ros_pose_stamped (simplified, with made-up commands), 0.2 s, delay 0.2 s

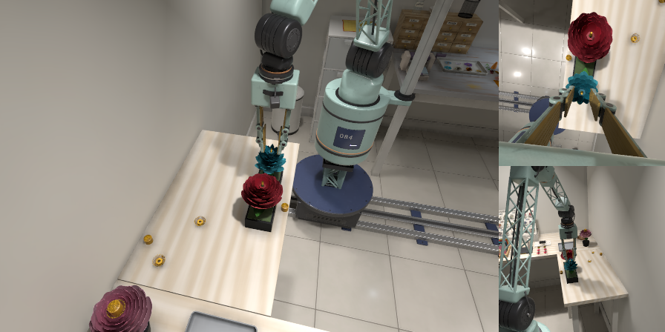R 579 -304 191, 0 0 -100, 2 -100 0, 42. Base. Camera 1278 -208 788, -69 -17 -70, -23 97 0
pose: {position: {x: 0.5790, y: -0.3037, z: 0.1906}, orientation: {x: -1.000, y: -0.009, z: 0.000, w: 0.002}}
gripper: {position: 0.0415}
base: {forward: 0.0000, left: 0.0000, turn_left: 0.000}

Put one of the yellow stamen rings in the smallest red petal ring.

pose: {position: {x: 0.5793, y: -0.3047, z: 0.1946}, orientation: {x: -1.000, y: -0.009, z: 0.000, w: 0.001}}
gripper: {position: 0.0557}
